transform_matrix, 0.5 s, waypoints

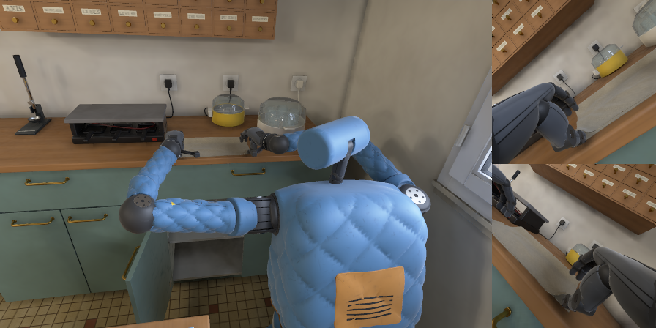R 603 208 914, 56 21 -80, 76 28 59, 41, tips 17 17 123, 26 76 125, 6 75 125, -15 74 121. L 596 488 913, 59 0 -81, -81 0 -59, 42, tips 17 -18 123, 26 -76 125, 6 -77 125, -15 -75 121. Camera -451 408 1462, 84 -16 -51, -16 -99 5
right matrix: -0.345 0.756 0.556 0.603 0.939 0.275 0.208 0.208 0.004 0.593 -0.805 0.914; gripper: 0.041; thumb: 0.017 0.017 0.123; index: 0.026 0.076 0.125; middle: 0.006 0.075 0.125; ring: -0.015 0.074 0.121
left matrix: 0.000 -0.808 0.590 0.596 -1.000 -0.001 -0.002 0.488 0.002 -0.590 -0.808 0.913; gripper: 0.042; thumb: 0.017 -0.018 0.123; index: 0.026 -0.076 0.125; middle: 0.006 -0.077 0.125; ring: -0.015 -0.075 0.121

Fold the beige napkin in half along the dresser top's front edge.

right matrix: -0.340 0.781 0.523 0.596 0.940 0.280 0.193 0.207 0.004 0.558 -0.830 0.938; gripper: 0.044; index: 0.026 0.077 0.125; middle: 0.006 0.077 0.125; ring: -0.016 0.078 0.121
left matrix: -0.017 -0.829 0.559 0.588 -1.000 0.017 -0.005 0.488 -0.005 -0.559 -0.829 0.938; gripper: 0.046; thumb: 0.017 -0.016 0.124; index: 0.026 -0.078 0.125; ring: -0.015 -0.077 0.121
